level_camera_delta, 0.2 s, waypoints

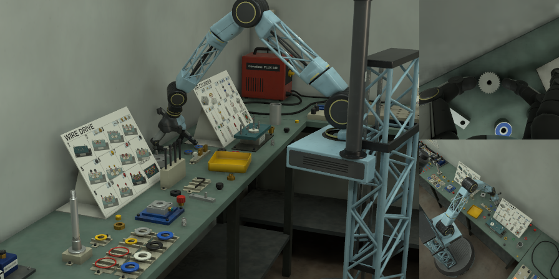R -186 800 2579, -18 93 33, 79 -6 61, 50, tips 0 -37 159, 30 124 157, 0 36 163, -30 125 157. Base. Camera 809, 0 28 96, 100 1 0

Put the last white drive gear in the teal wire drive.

R502507501500500499499t500501499i500499501m500498497r500500500 B500500500
